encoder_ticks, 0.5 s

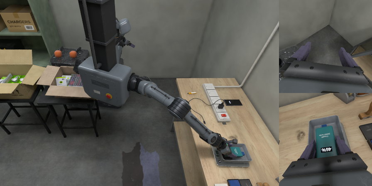R joints 59 130 -122 83 8 -3 -53, -11 -924 946, 29 -71 -64, -93 -38 0, 65. L joints 46 -20 14 89 21 -88 128, 722 164 1099, 69 -32 -64, -42 -91 0, 94. Torso joints 397. Base. Camera -762 -538 2021, 66 26 -71, 39 -92 3
2716,3530,660,2995,2144,2012,1444,65,2572,1822,2204,3065,2291,1045,3502,94,397,0,0,2048

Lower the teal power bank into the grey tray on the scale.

2723,3525,650,2990,2149,2011,1443,80,2572,1822,2204,3065,2291,1045,3502,94,397,0,0,2048
